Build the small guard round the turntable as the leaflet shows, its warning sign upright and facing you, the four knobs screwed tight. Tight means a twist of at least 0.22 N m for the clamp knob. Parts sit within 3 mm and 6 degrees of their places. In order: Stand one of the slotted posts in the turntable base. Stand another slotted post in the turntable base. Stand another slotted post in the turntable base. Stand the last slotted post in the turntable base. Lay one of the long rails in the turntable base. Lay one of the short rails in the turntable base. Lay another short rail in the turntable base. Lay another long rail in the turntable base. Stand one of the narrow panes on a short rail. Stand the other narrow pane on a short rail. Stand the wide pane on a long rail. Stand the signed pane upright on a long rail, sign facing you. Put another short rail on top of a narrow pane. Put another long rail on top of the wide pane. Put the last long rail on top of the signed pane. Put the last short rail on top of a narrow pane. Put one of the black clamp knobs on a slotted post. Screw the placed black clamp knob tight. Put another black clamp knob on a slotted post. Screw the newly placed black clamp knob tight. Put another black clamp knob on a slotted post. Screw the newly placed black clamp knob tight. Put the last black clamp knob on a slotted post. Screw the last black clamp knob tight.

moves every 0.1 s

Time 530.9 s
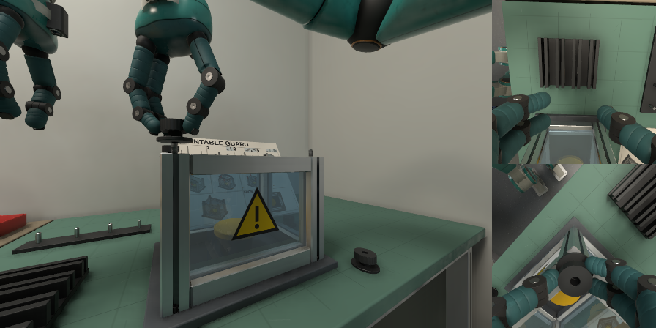C501 R482488298500600501404500527023t500479645i512518646m488519646e554443313 L436485297500600500458500591043t500531645i512470646m488470646e388436241 E483500

hold
R500500500
R500501500
hold
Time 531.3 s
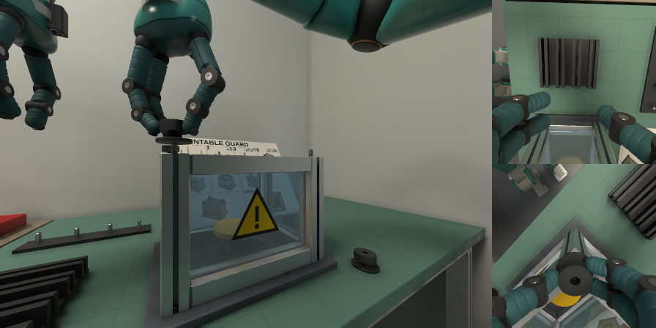C501 R482488297500600501404500527023t500479645i512518646m488519646e554443313 L436485297500600500458500591043t500531645i512470646m488470646e388436241 E483500

R500501500
hold
R500501501
R500501501
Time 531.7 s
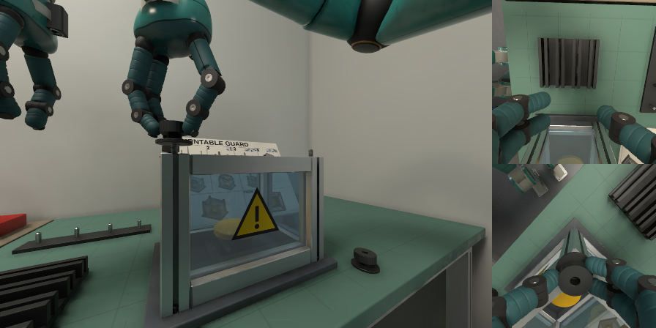C501 R482489297500600501404500527023t500479645i512518646m488519646e554443313 L436485297500600500458500591043t500531645i512470646m488470646e388436241 E483500

R500502500
hold
hold
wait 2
R500501500
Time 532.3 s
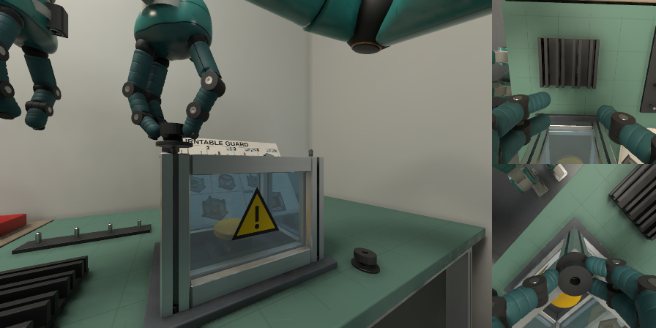C501 R482489297500600501404500527023t500479645i512518646m488519646e554444313 L436485297500600500458500591043t500531645i512470646m488470646e388436241 E483500

hold
R500502500
R500502500
R500502500
